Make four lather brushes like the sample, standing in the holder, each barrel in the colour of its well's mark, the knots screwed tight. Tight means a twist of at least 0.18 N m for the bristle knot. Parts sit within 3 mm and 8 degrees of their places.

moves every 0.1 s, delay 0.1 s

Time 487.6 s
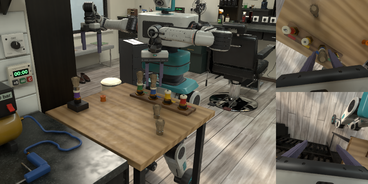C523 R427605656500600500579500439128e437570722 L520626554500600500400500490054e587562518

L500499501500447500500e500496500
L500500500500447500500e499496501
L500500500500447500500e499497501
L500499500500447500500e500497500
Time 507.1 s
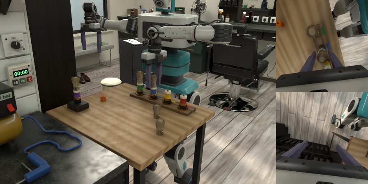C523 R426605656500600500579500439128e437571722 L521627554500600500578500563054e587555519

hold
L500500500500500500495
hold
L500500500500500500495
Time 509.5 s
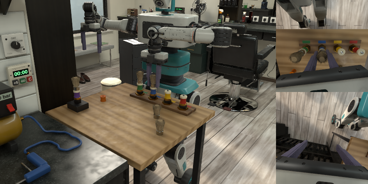C523 R427605656500600500579500439128e437571722 L520627553500600500584500446037e587558519

L501501500500537500500
L501501500500537500500
L501501500500537500500
L500501500499537500500
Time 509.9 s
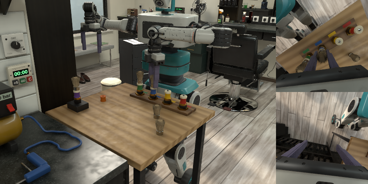C523 R426605656500600500579500439128e437571722 L520627553500600500534500406037e587559519

L500501500499538500500
L499501500500538499500e498500500
L500501500500537499500e499500500
L500501500500537500500e500502500
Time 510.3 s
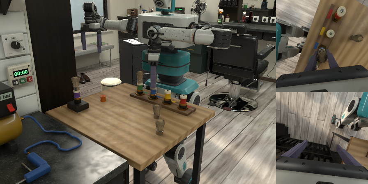C523 R427605656500600500579500439128e437571722 L520627553500600500485500401037e586560519

L500501500500538500500e501502499
L501501500500536500500e501502499
L500501500500530500500
L500501500500523500500
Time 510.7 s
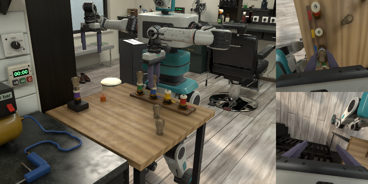C523 R427605656500600500579500439128e437570722 L520627553500600500431500428037e586561518

L500501500500514500500
hold
hold
hold
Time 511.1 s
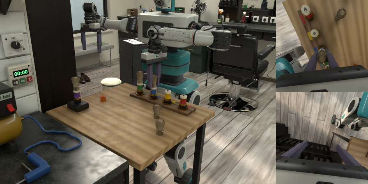C523 R427605656500600500579500439128e437570722 L520627553500600500420500440037e586561518

hold
hold
hold
hold
L500501500500501500525
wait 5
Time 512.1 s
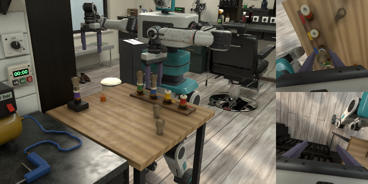C523 R426605656500600500579500439128e437570722 L520627553500600500419500441062e586562518

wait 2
L500497500500497500500
L500493500500495500500
L500487499500492500500
L500483499500488500500
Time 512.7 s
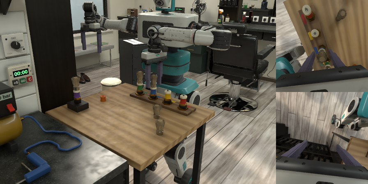C523 R426605656500600500579500439128e437570722 L520626553500600500422500438062e586561518

L500479500500485500500
L500475500500483500500
L500474500500482500500
L500476499500483500500e501484503
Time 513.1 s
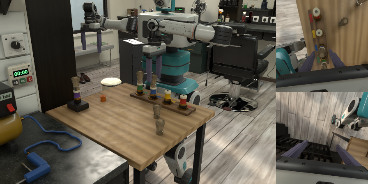C523 R426605656500600500579500439128e437570722 L520617553500600499437499422062e587556519

L500482496500483500500e503487503
L500488491500482500500e504493502
L500495485501482500500e506497501
L501500480501483500500
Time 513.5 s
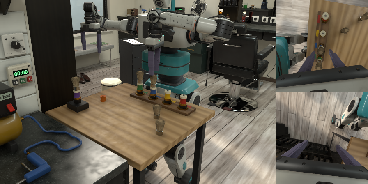C523 R426605656500600500579500439128e437571722 L520609552499600499457499410062e588551520

L500503477500483500500
L500504476499483499500
L500504477500483499500
L501503478500483500500
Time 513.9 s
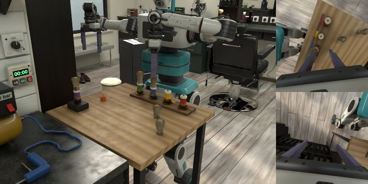C523 R427605656500600500579500439128e437571722 L520609541500600500486500401062e591552520

L502503478499482501500
L501503478499482500500
L501503478500483500500
L500502477500483500500
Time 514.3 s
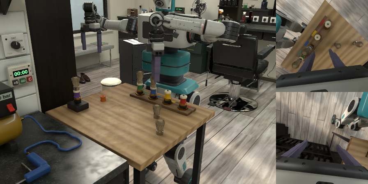C523 R427605656500600500579500439128e437571722 L521610532500600500514500401062e594553520

L501502477500483500500
L501502477499483500500
L501503476499482500500e503498500
L501504477500482500500
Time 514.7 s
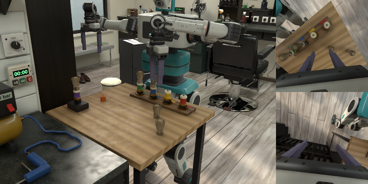C523 R427605656500600500579500439128e437571722 L521611523500600500536500407062e595554520

L500506479500483500500
L500509480499483500500
L500512483499483500500
L500516486500483500500
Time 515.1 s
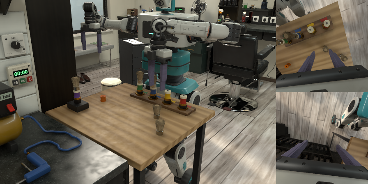C523 R427605656500600500579500439128e437570722 L521614512501600500562500422062e595555519

L500523490500482500500
L500530494499482500500
L502535498499483501500e503511499
L503538500500483501500e505511500
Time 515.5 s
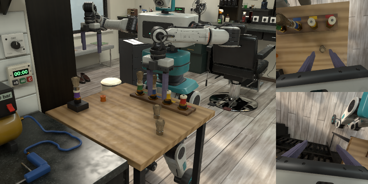C523 R426605656500600500579500439128e437570722 L522624507501600500581499442062e595559519

L502538501500485500500
L500534500500487500500
L499524500500491500500
L500514500500495500500
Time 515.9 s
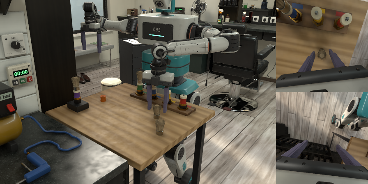C523 R426605656500600500579500439128e437572722 L522640507501600500593499462062e596564518

L499506500
hold
hold
hold
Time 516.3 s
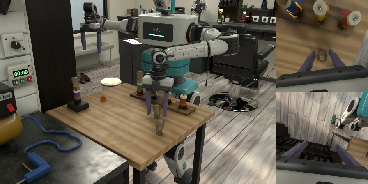C523 R426605656500600500579500439128e437571722 L522644507501600500594499466062e595566518

L500502500
L500504499
L500505498
L499504498
hold
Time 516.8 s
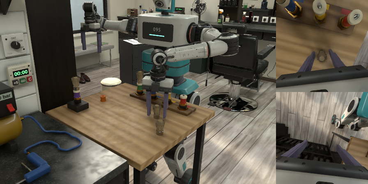C523 R427605656500600500579500439128e437571722 L522645507501600500594499466062e595567518

L500501500
L500501500500499500493
hold
L500500500
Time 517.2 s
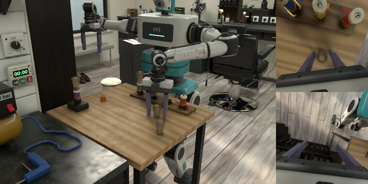C523 R427605656500600500579500439128e437571722 L522646507501600500594499467062e595567518

L500499500500500500504
L500499500499500500493
L500500500
hold
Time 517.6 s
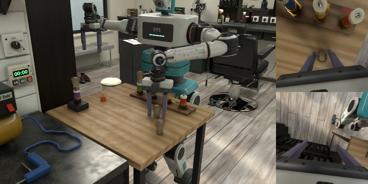C523 R427605656500600500579500439128e437571722 L522646507501600500594499467056e595567518

hold
hold
L500500500501500500493
hold
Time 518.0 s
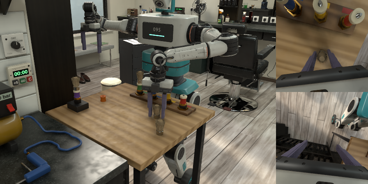C523 R426605656500600500579500439128e437571722 L522646507501600499594499467048e595567518

L500500500500500500493
hold
L500500500500500500493
hold
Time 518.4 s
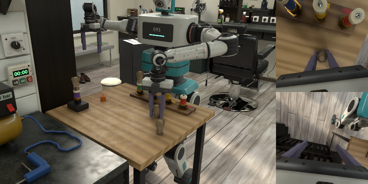C523 R426605656500600500579500439128e437571722 L522646507501600500594499467037e595567518

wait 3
L500495500500499500500
L500489500500497500500
L500480500500494500500
L500472500500492500500
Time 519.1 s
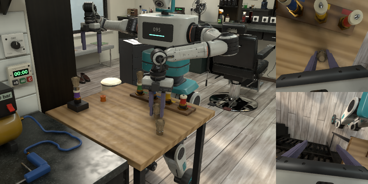C523 R426605656500600500579500439128e437571722 L522644507501600500595499469037e595566518

L499464500500490500500
L498460500500488500500e499481501
L501464503500487500500e501481502
L504471508500485500500
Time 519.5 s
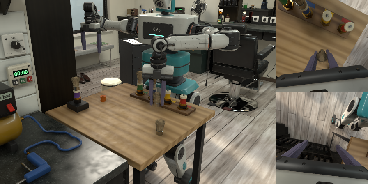C523 R426605656500600500579500439128e437571722 L522629507500600500599500484037e596560519

L507483512500484499500
L507491515500484500500
L508497517501484500500
L509499518501484500500
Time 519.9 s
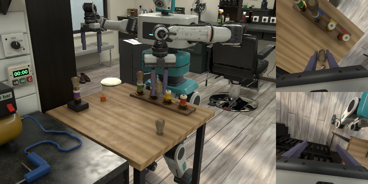C523 R426605656500600500579500439128e437571722 L524620512500600499600500508037e598556520

L509500518500484500500
L507501517500484500500
L507501517501484500500
L507500518501484500500
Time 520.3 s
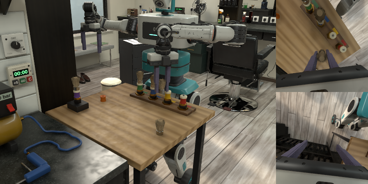C523 R427605656500600500579500439128e437571722 L528620520500600499595500532037e603556520

L508499518500484500500
L510499518500483500500
L510500518501483500500e508496502
L508501517501484499500
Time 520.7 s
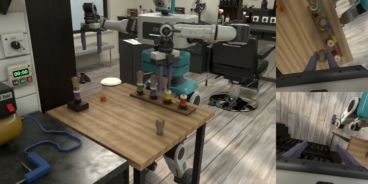C523 R426605656500600500579500439128e437571722 L532620528500600500584500555037e606556521

L508500517500484499500
L509500517500484500500
L508502516501486500500
L507506513501488500500
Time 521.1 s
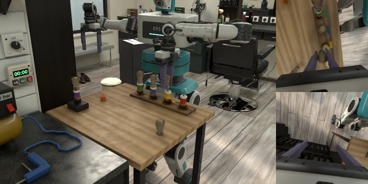C523 R426605656500600500579500439128e437571722 L535620535500600500567500574037e609555522

L505508508500493500500
L502508504500497500500
L500505501
hold
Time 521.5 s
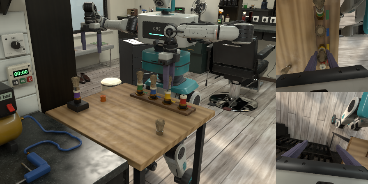C523 R427605656500600500579500439128e437571722 L537623539500600500558500582037e610556522

hold
hold
L501500499
hold
hold
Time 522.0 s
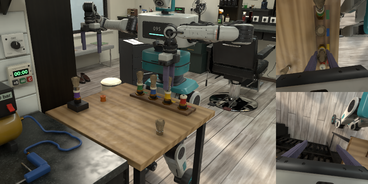C523 R426605656500600500579500439128e437571722 L538624539500600500558499582037e610556522

hold
L500501500
L499503500
L500503500
L500502500
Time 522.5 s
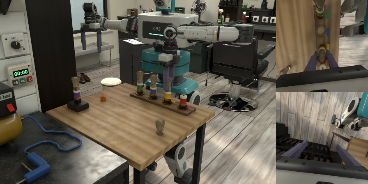C523 R427605656500600500579500439128e437571722 L537624539501600500558499582037e610556522

L500502500
L500502500
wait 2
L501502500500512500500
L501502500500526500500
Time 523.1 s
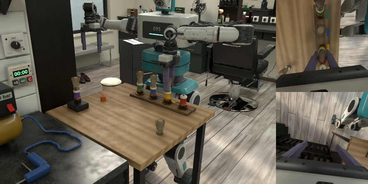C523 R427605656500600500579500439128e437571722 L537625539500600500558499582037e610557522

L501502500500539500500e501501500
L501502500500548500500
L501502500500552500500
L500502500500553499500
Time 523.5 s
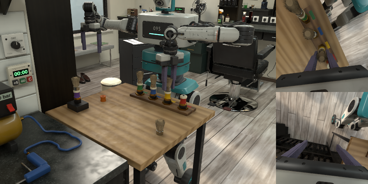C523 R426605656500600500579500439128e437570722 L538625539500600500587500549037e611557522

L500503500500553499500e498499500
L501503500500553500500
L501502500500553500500
L501502500500553499500
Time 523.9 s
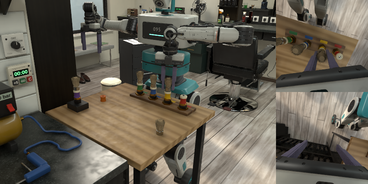C523 R426605656500600500579500439128e437571722 L537625538500600500593500462037e611558522

L501502500500553499500
L501502499500553500500e500501500
L501502499500553500500e501500500
L501502499499553500500e500501500
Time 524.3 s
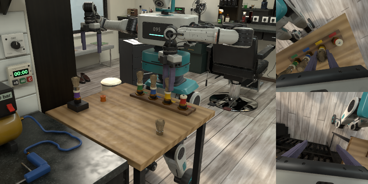C523 R426605656500600500579500439128e437571722 L537625538500600500537500407037e611559522

L501502499499552500500
L501502499500552500500
L501502499500553499500
L501502499499553499500e499501499
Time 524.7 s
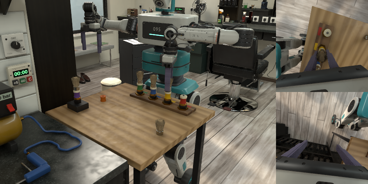C523 R426605656500600500579500439128e437571722 L537625538499600500460500408037e611560521

L501502500499553500500
L500502500500553500500
L501502500500553500500
L501502500500553499500e500500500
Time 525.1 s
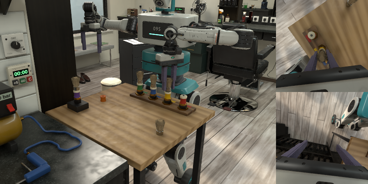C523 R427605656500600500579500439128e437571722 L537625538499600499406499465037e610561521

L501502500500553499500e500499500
L501502500500552499500e499501500
L502502499500552499500
L502502499500553499500
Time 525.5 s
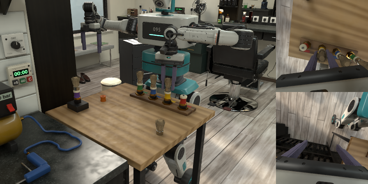C523 R426605656500600500579500439128e437572722 L537625539499600500406499533037e610561521

L501502499500553499500
L501502499500551499500e499501499
L501501499499543499500e499499499
L501501499499532500500
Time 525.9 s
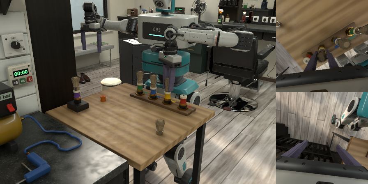C523 R426605656500600500579500439128e437571722 L537625539499600501457499590037e610563521

L501501499500517500500
hold
hold
L500501500499500500517
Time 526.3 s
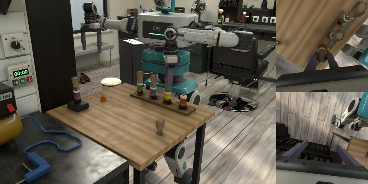C523 R427605656500600500579500439128e437570722 L537625539500600501496499600037e611563521

hold
hold
hold
hold
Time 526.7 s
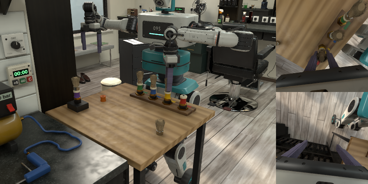C523 R427605656500600500579500439128e437570722 L537625539500600500496500600044e610563521

hold
L500500500500498500500
L500500500500492500500
L500501500500483500500
